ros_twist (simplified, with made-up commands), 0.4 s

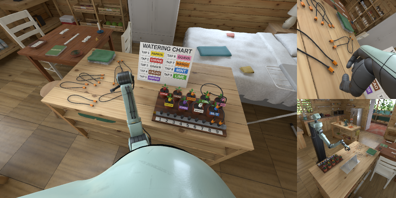R 651 298 906, 19 -16 -97, 83 56 7, 11, tips 22 35 129, 24 78 131, 8 52 90, -13 48 80. Base. Camera 103 19 1548, 59 15 -79, 25 -97 0

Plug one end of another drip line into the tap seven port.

twist: {linear: {x: 0.015, y: 0.064, z: -0.111}, angular: {x: -0.03, y: 0.07, z: -0.09}}
gripper: {position: 0.011}
thumb: {thumb_x: 0.000, thumb_y: 0.000, thumb_z: 0.000}
index: {index_x: 0.000, index_y: 0.000, index_z: 0.000}
middle: {middle_x: 0.000, middle_y: 0.000, middle_z: 0.000}
ring: {ring_x: 0.000, ring_y: 0.000, ring_z: 0.000}
cmd_vel: {linear: {x: 0.000, y: 0.000}, angular: {z: 0.000}}
